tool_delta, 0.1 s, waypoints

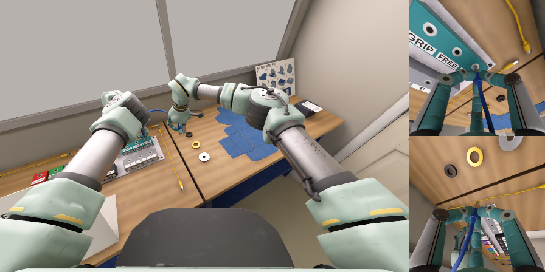R -124 455 481, -19 97 15, -45 5 -89, 7, tips 0 -15 144, 9 4 142, -9 4 143. L -341 547 533, 17 98 10, -28 -5 96, 7, tips 0 13 143, 9 -5 143, -10 -5 142. Base. Head 0 46. Camera 624, 0 72 69, 100 0 0

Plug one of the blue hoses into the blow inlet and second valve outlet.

R500500500500500500510t500526482i479480478m519481483 L503499521498499501511t500474481i477519479m524518478 B500500500 E502501
